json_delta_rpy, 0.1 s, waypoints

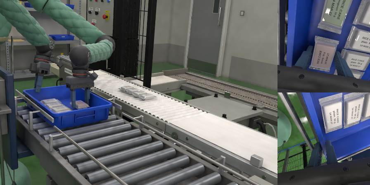R 548 141 74, 23 -29 -93, 97 0 24, 12. L 723 265 42, 5 -1 -100, 1 -100 1, 53. Camera 1888 -350 481, -75 60 -28, 61 79 6

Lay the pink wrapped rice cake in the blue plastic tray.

{"right": {"position": {"x": -0.8, "y": -1.5, "z": -0.8}, "rotation": {"roll": 0.3, "pitch": 0.1, "yaw": -0.1}, "grip": 0.00}, "left": {"position": {"x": 0.2, "y": -0.9, "z": -6.9}, "rotation": {"roll": 0.5, "pitch": 0.0, "yaw": -0.5}, "grip": 0.39}}
